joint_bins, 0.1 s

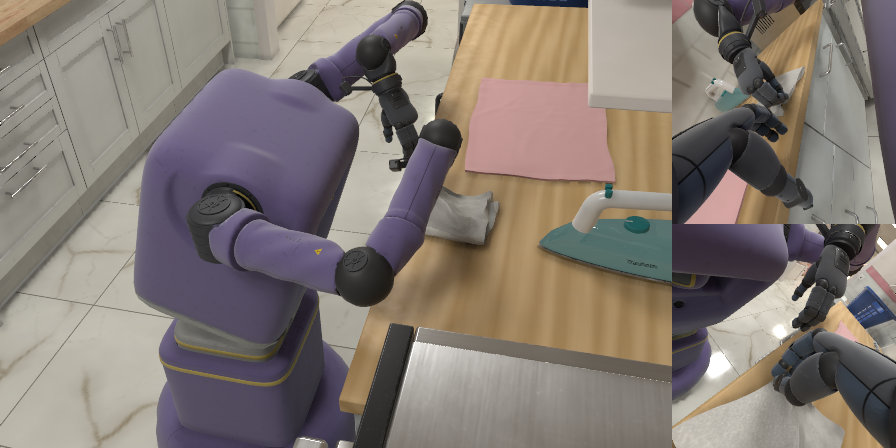R joints 113 25 -72 104 114 -75 -25, 467 -11 928, 1 0 -100, -28 96 -1, 0, tips 18 38 103, 26 47 105, 7 47 105. L joints 135 49 -76 144 95 -76 52, 392 118 949, 8 7 -99, -69 73 0, 75, tips 17 5 106, 26 -86 107, 7 -86 107. Torso joints 129. Camera 656 -1144 1730, -25 76 -61, 96 27 -6

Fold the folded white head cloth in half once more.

128 128 128 128 128 128 128 0 127 121 130 128 134 130 128 132 129 128 128 128 128 128 128 128 231 128 128 128 128 128 128 128 128 128 128
